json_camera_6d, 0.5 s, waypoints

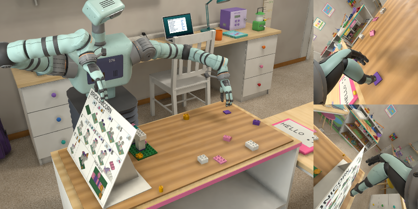R -205 -38 1133, 5 90 43, 47 35 -81, 81, tips 13 -10 103, 18 89 104, 3 89 105. L 352 -11 1603, 3 90 43, -31 -40 86, 44, tips 13 -11 104, 20 -67 105, 5 -68 105. Base. Camera 797, -4 -89 -45
{"right": {"position": [-0.205, -0.038, 1.133], "rotation": [0.883, -0.242, 0.403, 0.467, 0.355, -0.810], "gripper": 0.081, "thumb": [0.013, -0.010, 0.103], "index": [0.018, 0.089, 0.104], "middle": [0.003, 0.089, 0.105]}, "left": {"position": [0.352, -0.011, 1.603], "rotation": [-0.950, 0.159, -0.268, -0.310, -0.396, 0.864], "gripper": 0.044, "thumb": [0.013, -0.011, 0.104], "index": [0.020, -0.067, 0.105], "middle": [0.005, -0.068, 0.105]}, "base": [0.000, 0.000, 0.000]}

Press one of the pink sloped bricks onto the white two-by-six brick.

{"right": {"position": [-0.205, -0.038, 1.133], "rotation": [0.883, -0.242, 0.403, 0.467, 0.355, -0.810], "gripper": 0.081, "thumb": [0.013, -0.010, 0.103], "index": [0.018, 0.089, 0.104], "middle": [0.003, 0.089, 0.105]}, "left": {"position": [0.371, -0.006, 1.617], "rotation": [-0.938, 0.184, -0.294, -0.344, -0.388, 0.855], "gripper": 0.044, "thumb": [0.013, -0.011, 0.104], "index": [0.020, -0.067, 0.105], "middle": [0.005, -0.067, 0.105]}, "base": [0.000, 0.000, 0.000]}
